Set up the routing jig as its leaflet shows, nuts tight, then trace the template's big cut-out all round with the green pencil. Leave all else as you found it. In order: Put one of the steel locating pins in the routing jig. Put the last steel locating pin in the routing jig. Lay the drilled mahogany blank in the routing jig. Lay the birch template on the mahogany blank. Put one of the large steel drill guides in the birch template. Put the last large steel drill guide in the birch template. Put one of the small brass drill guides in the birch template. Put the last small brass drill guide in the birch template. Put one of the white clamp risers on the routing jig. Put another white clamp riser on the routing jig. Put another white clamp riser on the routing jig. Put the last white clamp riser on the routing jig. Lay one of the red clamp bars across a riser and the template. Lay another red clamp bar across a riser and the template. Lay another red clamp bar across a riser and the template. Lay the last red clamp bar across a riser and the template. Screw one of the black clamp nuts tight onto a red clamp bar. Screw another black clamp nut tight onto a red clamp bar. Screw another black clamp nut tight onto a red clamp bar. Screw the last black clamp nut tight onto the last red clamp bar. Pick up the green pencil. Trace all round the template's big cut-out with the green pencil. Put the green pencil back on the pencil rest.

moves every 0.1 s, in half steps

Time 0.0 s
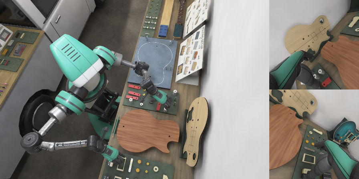C564 R449787276500600500587500450096t515488623i521606624m504606625r487607622l472604602e343731285 L524772351500600500413500550096t515512623i521394624m504394625r487393622l472396602e496778428

hold
L501500502500502500500
L504504509502508501500
L510510524508518502500e508496531
L516516540510530503500e512492553
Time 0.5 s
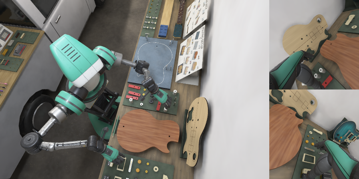C564 R449787275500600500587500450096t515488623i521606624m504606625r487607622l472604602e343731285 L525773354499600503417498556096t515512623i521394624m504394625r487393622l472396602e497778431

R499498502 L517520555511540505500e513490572
L516520567510550507500e509486586
L514514575507554506500e504482595
L510508580502554507500e498478601
L505502583496554505500e491474604
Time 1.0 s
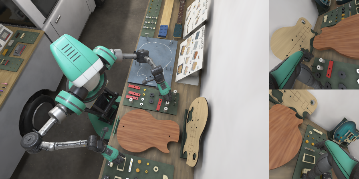C564 R449787276500600500587500450096t515488623i521606624m504606625r487607622l472604602e342730285 L529778374498599511455489588096t515512623i521394624m504394625r487393622l472396602e498774455

L500494579493550504500e484472599
L497488570489542503500e479472588
L494484559487534501500e477474572
L493484546489526501500e480478557
L496486530492516500500e485484537
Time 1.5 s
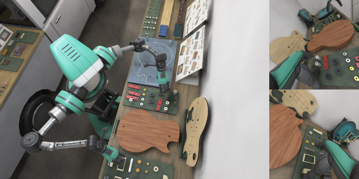C564 R449787276500600500587500450096t515488623i521606624m504606625r487607622l472604602e342731285 L528775390500600502486498599096t515512623i521394624m504394625r487393622l472396602e493767477

L498492514496508501500e493490517
Le496498505
hold
hold
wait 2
Li501500500r500505501
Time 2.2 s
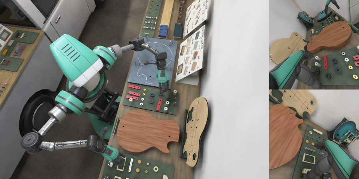C564 R449787276500600500587500450096t515488623i521606624m504606625r487607622l472604602e342730285 L528774391500600500488500599096t515512623i521394624m504394625r487393622l472396602e492766479

Lm501500500r500528499l501515506
Li502500500m502500500r501560478l505546502
Lr502560452l507564478
Lr503536447l506549454
Lr502509465l503521458
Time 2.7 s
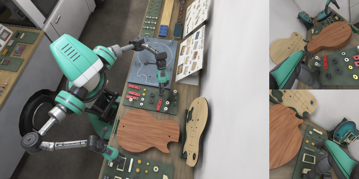C564 R449787276500600500587500450096t515488623i521606624m504606625r487607622l472604602e343730285 L528774391500600500488500599096t515512623i523394624m506394625r490460573l478463574e492766479

Li501500500l500500478
Ll500499493
L509506498498498499500t500496501i500507501m500504500r500500499l501499496
L527518491498490499500t500490501i500513501m500510500
L549532483498484499500t500489501i500514501m500512500
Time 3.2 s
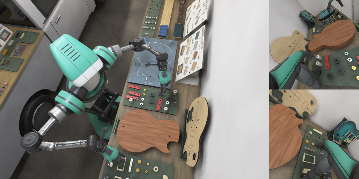C564 R449786276500600500587500450096t515488623i521606624m504606625r487607622l472604602e343730285 L530776390500600500485500599093t515508624i523402625m506398625r490460566l479461560e492766478

L564540475496480499500t500488500i500512500m500512500
L571546469494478498500t500488500i500511500m500512500
L574550467495476496500t500487500i500511500m500512500
L573554469495476496500t500486500i500511500m500512500
L571552470495476496500t500488500i500512500m500512500
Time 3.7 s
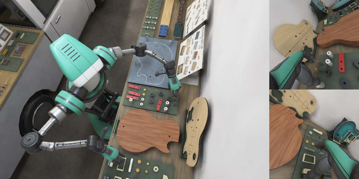C564 R449787276500600500587500450096t515488623i521606624m504606625r487607622l472604602e343730285 L551790381502600495464505593051t515487624i524422626m506419625r490460566l479461559e495771469

L559548475495478496500t500490500i500512500m500512500
L540544484497486497500t500491500i500506500m500512500
L521538493499492498500t500491500i500506500m500505500
L507520498t500497500m500505500
Lt500497500
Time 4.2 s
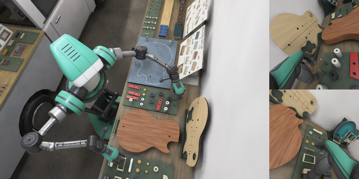C564 R449787276500600500587500450096t515488623i521606624m504606625r487607622l472604602e343730285 L559799378503600494455507589028t515475624i524433626m506431625r490460566l479461559e495775464

Li500502499
Lt501491498i499505499m500505499r500500498l500500499
L500506500t500499500i500501500m500501500r500500499l500501500
L498520501t500494499i500502500m500503499r500500499l500500499
L496530501t499503501i501497500m501498500r500500501l500500501
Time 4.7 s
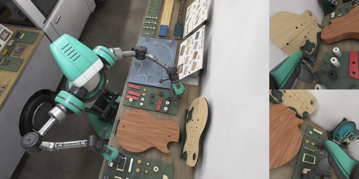C564 R449787276500600500587500450096t515488623i521606624m504606625r487607622l472604602e343730285 L559802378504600494455507589019t515470624i523436625m506435625r490460565l479461559e495776465

L498532499
L498532499
L498530499t500501500e496504507
L498530499
L499530502
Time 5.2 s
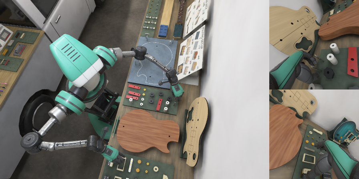C564 R449787276500600500587500450096t515488623i521606624m504606625r487607622l472604602e343730285 L558811378504600494455507589024t515473624i524434625m507433625r490460566l478461560e494778466

L499530502
L499528502
L499524502
L500514500
hold
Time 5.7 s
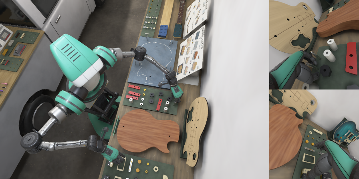C564 R449787276500600500587500450096t515488623i521606624m504606625r487607622l472604602e343730285 L558817378504600493455507589024t515473624i524434625m507433625r490460566l478461560e493780466

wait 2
L501498498t500496500i500503500m500504500
Lt500495500
L501498498i500504500m500505500
Lt500496500i500504500m500505500
Lt500496500m500505500
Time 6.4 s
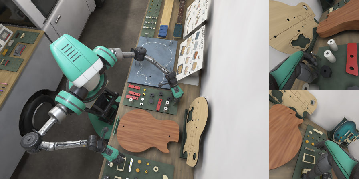C564 R449787276500600500587500450096t515488623i521606624m504606625r487607622l472604602e343730285 L559817378504600494455507589016t515468624i524437625m507438625r490460566l478461560e493780466

Li500504500m500505500
Lt500496500i500504500m500505500
Lt500496500i500504500m500505500
Lt500496500i500504500m500505500
Lt500501500i500504500m499500500
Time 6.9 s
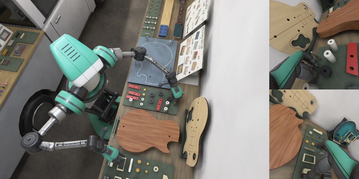C564 R449787276500600500587500450096t515488623i521606624m504606625r487607622l472604602e343730285 L559817378504600494455507589005t515463625i524443625m507445626r490460566l478461560e493780466

Li500504500
Li500504500
Lt500497499i499500500m500502499
Lt500494498i499500499m500504498r500500498l501500498
Lt500494499m500504499r500500497
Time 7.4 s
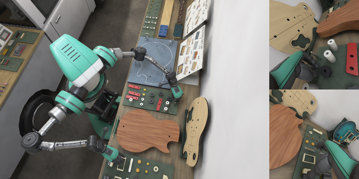C564 R449787276500600500587500450096t515488623i521606624m504606625r487607622l472604602e343730285 L559817378504600494455507589003t515464624i524446625m506445625r490460566l479461560e493780466

Li500501499m500503499l501500497
Lt500496499r500500497
Ll500500498
Lr500499498l500499498
hold
hold
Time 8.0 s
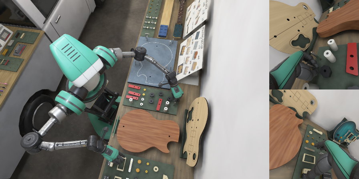C564 R449787276500600500587500450096t515488623i521606624m504606625r487607622l472604602e343730285 L559817378504600494455507589002t515463624i524446625m506445626r490459561l479460555e493780466

L500486500
L500470500
L499452502
L499436504
L499414502
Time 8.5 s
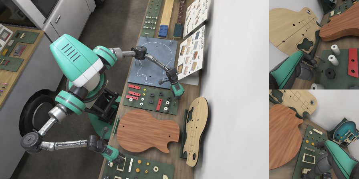C564 R449787276500600500587500450096t515488623i521606624m504606625r487607622l472604602e343730285 L559805378504600493455508589002t515463624i524446625m506445626r490459561l479460555e494777466

L498402508
L492408535500498500500
L488426565500494500500
L485458589500490500500
L485488604499488502500t499495499m500504498r500499499l500500499e461476591
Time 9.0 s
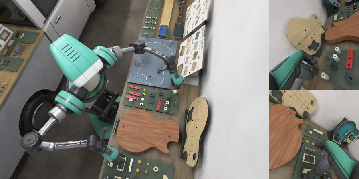C564 R449787276500600500587500450096t515488623i521606624m504606625r487607622l472604602e342730285 L556786394505600493450508586002t515463624i524446625m506445626r490459561l479460555e493770475

L484500608499488502500r500499498
L484500608499490502500i499502500l500500498
L480498607500490500500t500494498r500499498
L479498608502488501500
L479498608501488502500t500495498i500501499
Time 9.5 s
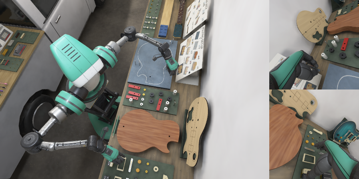C564 R449786276500600500587500450096t515488623i521606624m504606625r487607622l472604602e342731285 L551786423505600494441508580002t515462624i523446625m507445625r490458559l478460553e476758500

L482500605499490502500
L483500603500490500500t500494498
L483498603500488500500l500499500
L482498605499488502500t499496499
L480500607499488502500i500501500r500501501l500500501
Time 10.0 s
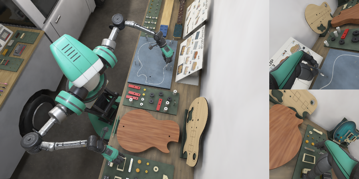C564 R449787276500600500587500450096t515488623i521606624m504606625r487607622l472604602e342731285 L546786449506600494433508574002t515462624i524446625m507445625r490458558l478459553e455735510

L479500608502488501500
L478500606502488501500
L478502604501490502500t500495498
L480502605499490502500t500494498i499501500m499504498
L482500605500488500500r499499499l501500499
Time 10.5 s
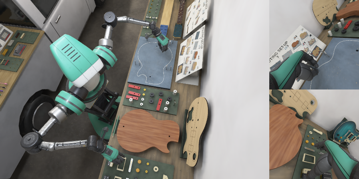C564 R449787276500600500587500450096t515488623i521606624m504606625r487607622l472604602e342731285 L540787481506600494425508566002t515462624i524446625m506445625r490459559l478460554e439731513

L482498607502488501500t499496499l501500500
L480498607501490502500r499500500
L480498605501490502500t499497499r500501501
L482506599503488503500m500503499l500500501
L485520587507490506500
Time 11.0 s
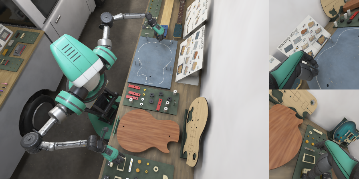C564 R449786276500600500587500450096t515488623i521606624m504606625r487607622l472604602e342731285 L534787509505600497418506557002t515463624i523446625m506446625r490459560l478460554e432733514

L491534562509494513500t500495499
L496546536512496518500
L502556515517498521500
L503560503518498524500t500495498m500504498l501500499
L505558497516500523500t500494498r500499499
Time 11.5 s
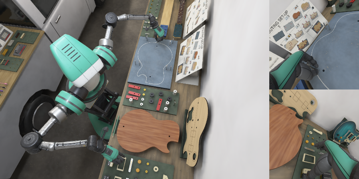C564 R449786276500600500587500450096t515488623i521606624m504606625r487607622l472604602e342731285 L533800517489599507417486555002t515462624i523446625m506445625r490459560l478460554e440733513

L503554497515500521500i500502499
L503542497511500513500
L502528499507500506500t499495499r500500499
L501516498t499496499i500501500
Lt499497499m500503498
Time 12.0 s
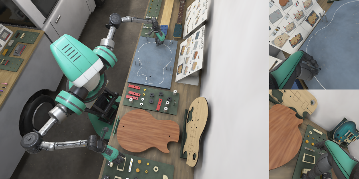C564 R449787276500600500587500450096t515488623i521606624m504606625r487607622l472604602e342731285 L534810517477596515420473553001t515462624i524446625m506446625r490458559l479460553e447735512

Lr500500501
Ll500500501
hold
hold
L502504501498500506500
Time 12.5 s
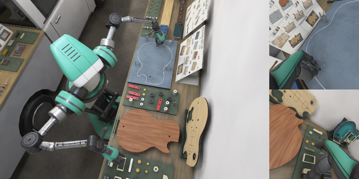C564 R449786276500600500587500450096t515488623i521606624m504606625r487607622l472604602e342731285 L533810516477596515420472553002t515463624i524446625m506445625r490458560l478460554e447735512

L502508499499498512500
L502510499
L502508501499500504500
L502504499
L506502495
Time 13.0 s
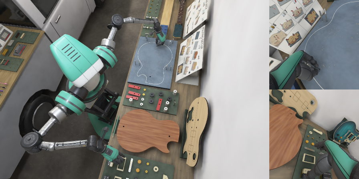C564 R449786276500600500587500450096t515488623i521606624m504606625r487607622l472604602e342731285 L534812516472595514421469553002t515463624i524446625m506445625r490458560l478460554e451737512

L506502495
L505502497499500498500
L498500501492500485500
L490498507484500475500
L485496510480500469500
